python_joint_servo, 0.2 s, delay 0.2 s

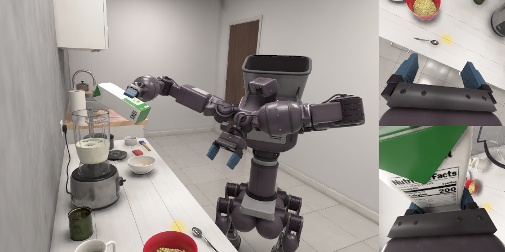R joints 69 113 -43 98 -17 10 11, 740 -491 1232, 94 33 -12, 5 -44 -90, 59. L joints 128 39 -90 104 63 -60 -104, 677 -122 1043, 58 -33 -75, -50 -87 -1, 94. Torso joints 139. Camera 1530 79 1398, -90 -35 -26, -37 93 4
right.servo_j([1.213, 1.964, -0.754, 1.718, -0.296, 0.167, 0.185])
right.gripper.move(0.059)
left.servo_j([2.240, 0.678, -1.572, 1.819, 1.096, -1.048, -1.811])
left.gripper.move(0.094)
torso.move(0.139)

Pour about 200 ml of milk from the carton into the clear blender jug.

right.servo_j([1.324, 1.956, -0.859, 1.726, 0.122, 0.157, 0.012])
right.gripper.move(0.055)
left.servo_j([2.238, 0.678, -1.573, 1.820, 1.095, -1.047, -1.810])
